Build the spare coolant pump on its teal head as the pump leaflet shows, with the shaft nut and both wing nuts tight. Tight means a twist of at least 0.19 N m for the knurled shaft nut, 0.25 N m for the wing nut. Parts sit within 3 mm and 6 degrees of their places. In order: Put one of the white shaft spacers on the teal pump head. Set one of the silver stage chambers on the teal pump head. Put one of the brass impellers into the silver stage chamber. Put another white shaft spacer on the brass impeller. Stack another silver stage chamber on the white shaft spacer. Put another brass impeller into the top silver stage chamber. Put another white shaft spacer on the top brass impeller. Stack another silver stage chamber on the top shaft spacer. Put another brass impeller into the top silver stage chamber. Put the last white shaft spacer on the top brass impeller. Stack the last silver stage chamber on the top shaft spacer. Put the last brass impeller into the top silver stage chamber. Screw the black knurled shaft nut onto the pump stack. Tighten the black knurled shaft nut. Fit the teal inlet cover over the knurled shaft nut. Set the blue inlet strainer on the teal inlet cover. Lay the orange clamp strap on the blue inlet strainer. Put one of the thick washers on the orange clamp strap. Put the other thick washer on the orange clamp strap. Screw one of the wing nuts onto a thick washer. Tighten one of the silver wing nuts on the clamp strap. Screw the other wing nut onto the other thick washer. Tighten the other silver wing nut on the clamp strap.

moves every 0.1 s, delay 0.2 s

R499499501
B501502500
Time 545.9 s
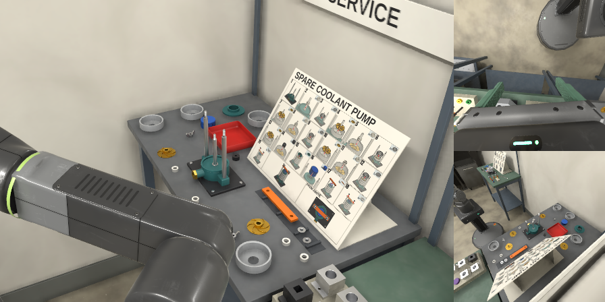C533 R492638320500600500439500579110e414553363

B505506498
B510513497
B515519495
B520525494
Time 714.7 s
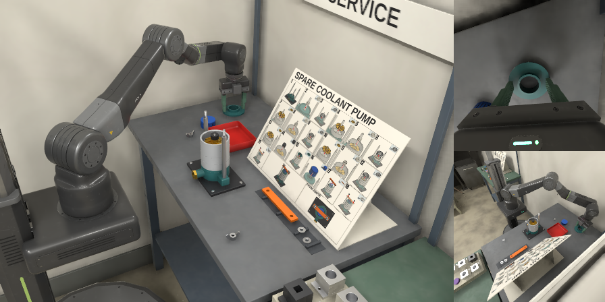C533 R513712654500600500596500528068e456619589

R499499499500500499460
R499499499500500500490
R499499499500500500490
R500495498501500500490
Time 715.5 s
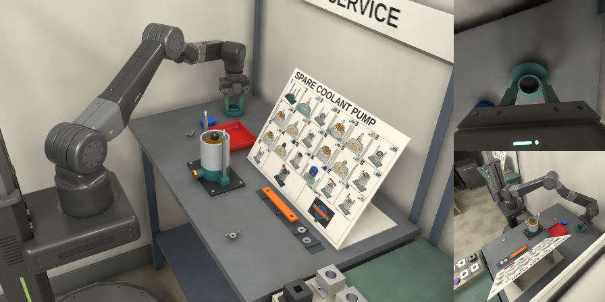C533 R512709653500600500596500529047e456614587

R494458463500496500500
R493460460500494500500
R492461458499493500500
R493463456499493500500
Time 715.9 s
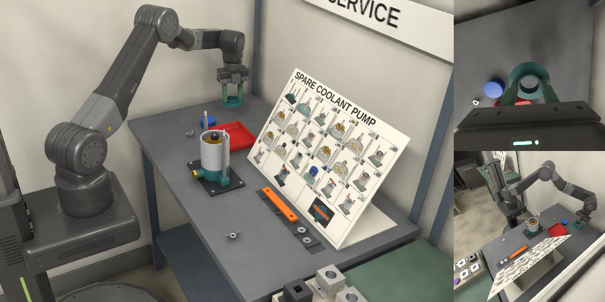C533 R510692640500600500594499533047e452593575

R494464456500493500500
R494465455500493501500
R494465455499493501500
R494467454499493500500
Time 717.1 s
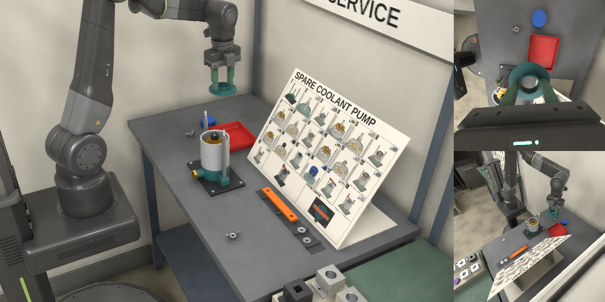C533 R501652579501600501579499562047e431556527

R491502446499493500500
R492516452499494500500
R495532463500495500500
R497540477500497500500
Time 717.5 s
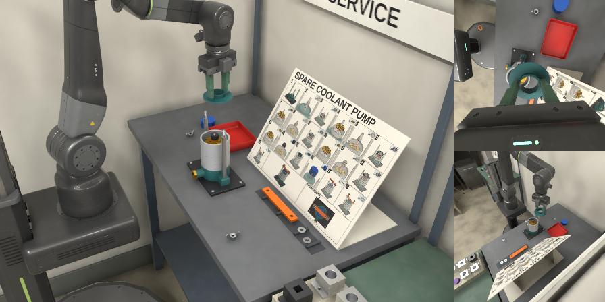C533 R497651556500600500572500570047e423552515

R498536488
R499526495499499500500
R500516498
R500509500
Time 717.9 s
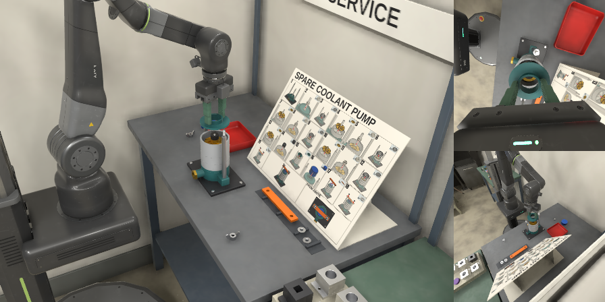C533 R496667547500600500569500572047e428554518

R499504500
hold
hold
hold
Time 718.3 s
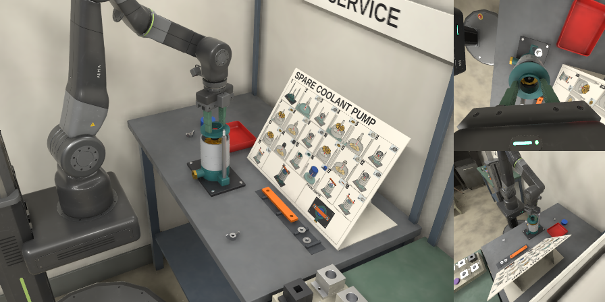C533 R496671547500600500569500573047e430554519

hold
hold
R499500500
R499500501
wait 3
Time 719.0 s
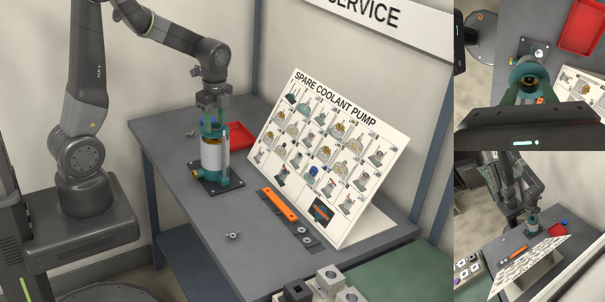C533 R496671548500600500569500573047e430554519

R499503499
R499507499
R499510499
R499510499
R500508499
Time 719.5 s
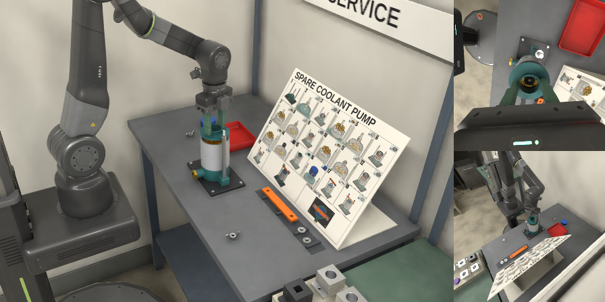C533 R496674547500600500569501573047e431555520

R500506500
hold
hold
hold
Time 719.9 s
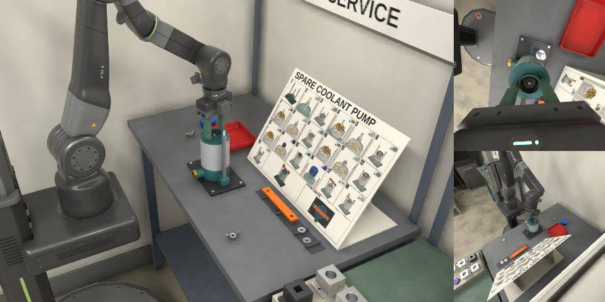C533 R496676547500600500569500573047e433555521

R499501499500500500514
R499501499500500500513
hold
hold
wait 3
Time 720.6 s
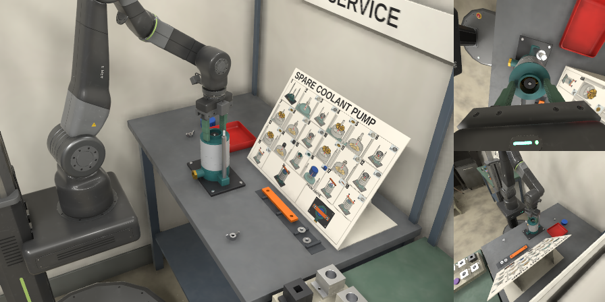C533 R496677547500600499569501573060e433555521

hold
R499492500501500499516
R499484502
R495475510500500500500
R490471521
R485481535
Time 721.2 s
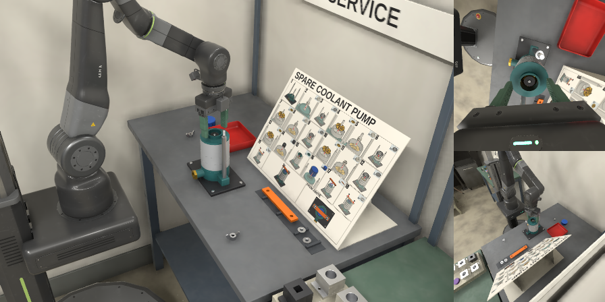C533 R495671549500600500569500573076e429554519

R482495544
R483507548
R486512548
R488517548
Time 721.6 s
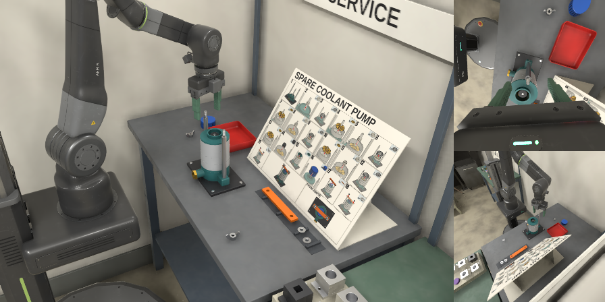C533 R488667567500600499569500573076e427554524

R489520547
R492522547
R495523547
R498525547
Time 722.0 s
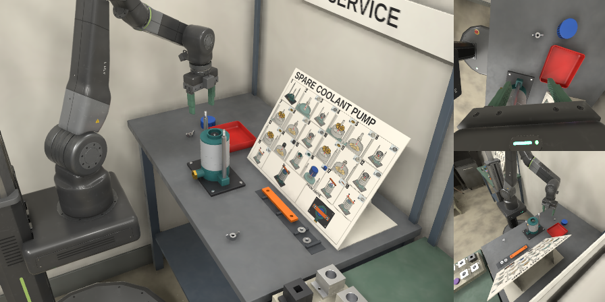C533 R484675588500600499569500573076e431560538

R499526547
R501527545
R503527543
R505528540
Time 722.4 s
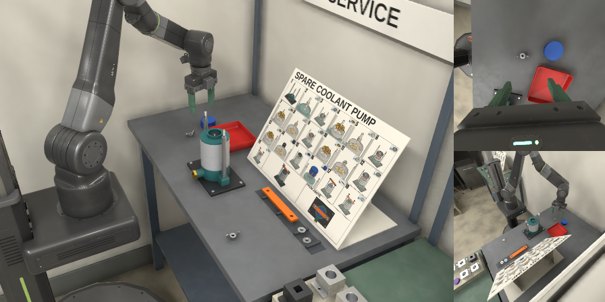C533 R484686608500600499569501573076e436569555

R506528537
R506524528
R505518518
R504511508
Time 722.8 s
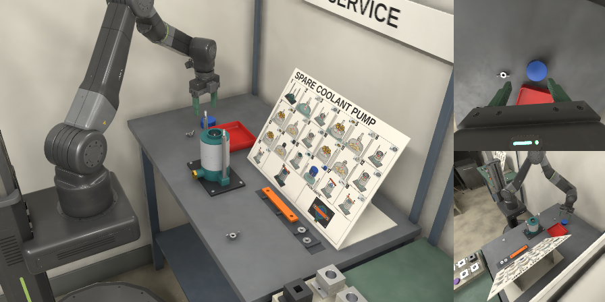C533 R486698625500600499569501573076e440581569

R502507502
R501504499
hold
hold
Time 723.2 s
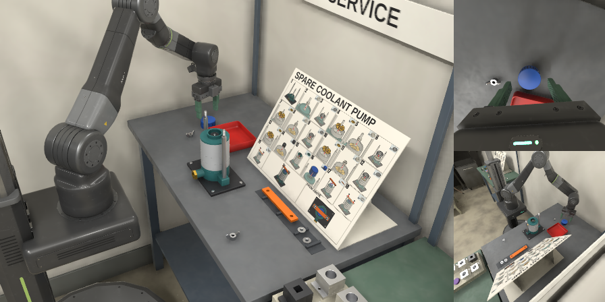C533 R488702627500600500569500573076e442585572

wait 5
R500504499
R499509499
R499513499
R500515499
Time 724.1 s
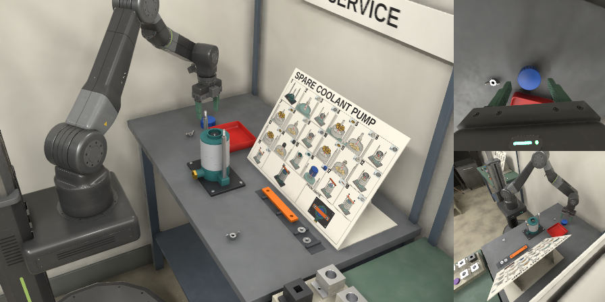C533 R488704627500600500569500573076e442586573

R500514499
R500510499
R499506499
R499504498
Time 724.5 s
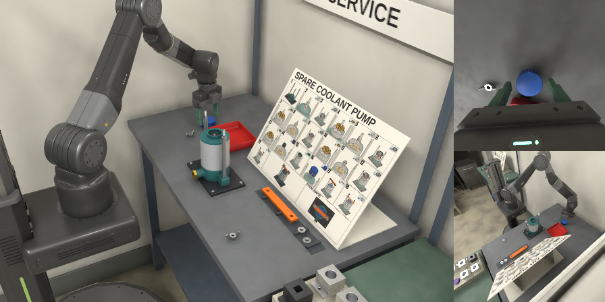C533 R488710627500600500569500573076e443589575

hold
R500500499
hold
hold
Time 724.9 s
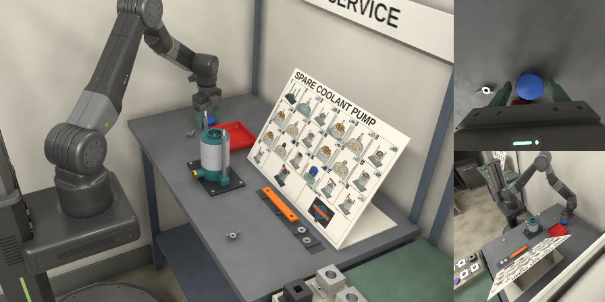C533 R488712627500600500569500573076e444589576

R500498499500500500460
R500498499500500500460
R500499499500500500460
hold
hold
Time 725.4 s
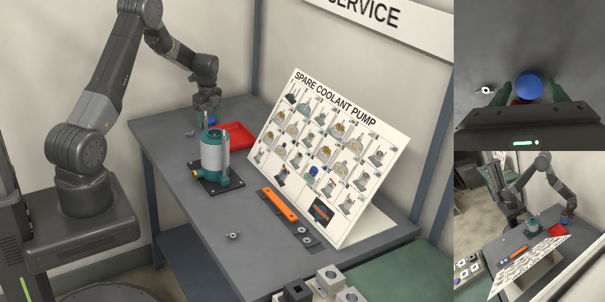C533 R488712627500600500569500573076e444589576

R499499499500500500460
R499498499500500500490
R499492498501500500490
R500483496501500500490
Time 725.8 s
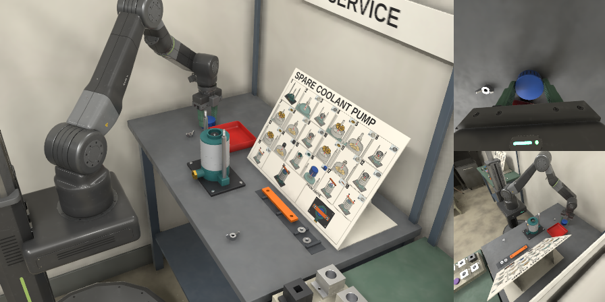C533 R488712627500600499569500573056e444589576

R500469490
R501458483
R502454475
R503455470
